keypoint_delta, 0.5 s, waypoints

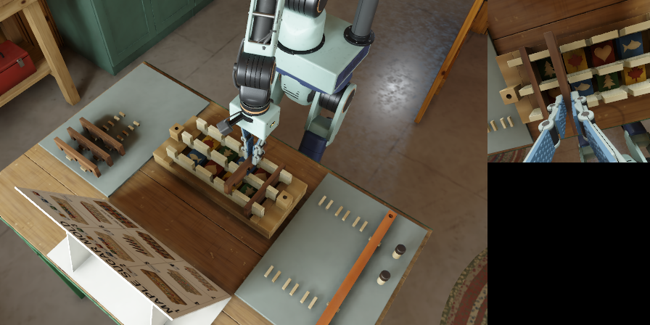R 28 868 625, 0 100 1, -80 0 61, 11. Base. Camera 999, 1 82 57, 100 -1 0

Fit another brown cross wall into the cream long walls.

R499510502498501502505501497
